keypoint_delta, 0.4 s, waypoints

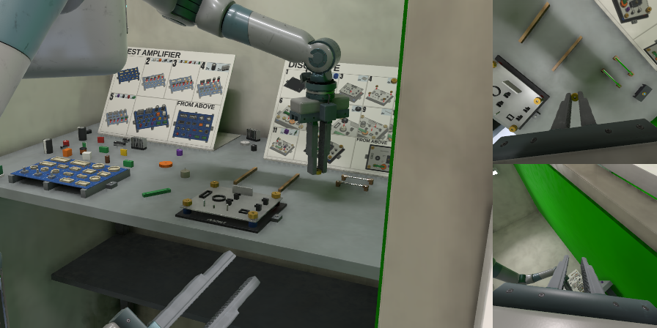R -9 343 619, 64 -46 61, 69 69 -21, 30. L 168 435 1291, 1 100 1, 90 -1 44, 17. Base. Camera 512, 0 31 95, 100 -1 0

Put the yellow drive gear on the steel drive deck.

R500500500 L335500422479501495517500498 B500500500
